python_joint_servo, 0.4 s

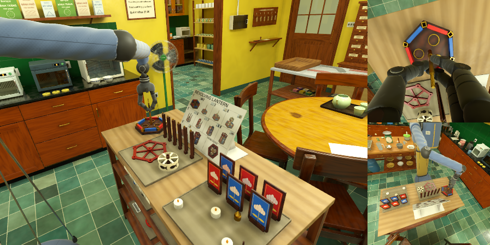R joints 80 6 -96 63 -80 -6 166, 877 83 141, 0 -1 -100, 95 -32 1, 0, tips 0 -9 175, 15 12 179, -15 3 175. Torso joints 894. Base. Camera 307 -1088 679, 52 72 -45, 80 -60 -5
arm.servo_j([1.405, 0.098, -1.670, 1.096, -1.398, -0.110, 2.890])
arm.gripper.move(0.000)
arm.move_thumb(0.000, -0.009, 0.175)
arm.move_index(0.015, 0.012, 0.179)
arm.move_middle(-0.015, 0.003, 0.175)
torso.move(0.894)
base.move(0.000, 0.000, 0.000)

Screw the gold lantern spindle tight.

arm.servo_j([1.410, 0.102, -1.680, 1.102, -1.392, -0.101, 2.929])
arm.gripper.move(0.008)
arm.move_thumb(0.000, -0.018, 0.176)
arm.move_index(0.015, 0.019, 0.179)
arm.move_middle(-0.015, 0.014, 0.177)
